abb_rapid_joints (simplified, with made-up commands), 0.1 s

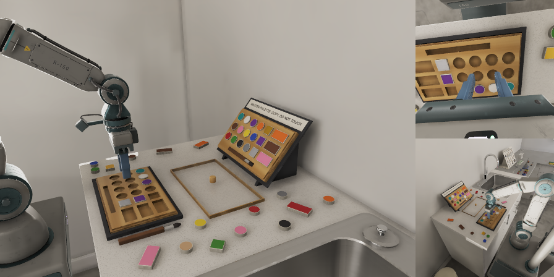R joints -13 -9 -14 133 -3 55 2, 351 -13 61, 0 -1 -100, 2 100 -1, 39. Torso joints 430. Base. Camera 248 -816 447, 38 85 -36, 91 -42 -4
MoveAbsJ [-13.3,-8.8,-14.2,133.1,-3.1,55.4,2.0], v10, fine, tool0;
g_MoveTo 39.5;
Set_torso [430.4];
Set_base [0.0,0.0,0.0];

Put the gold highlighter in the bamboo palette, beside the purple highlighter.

MoveAbsJ [-16.4,-9.2,-8.5,133.6,-1.6,55.6,10.9], v300, fine, tool0;
Set_base [-0.1,0.0,0.0];
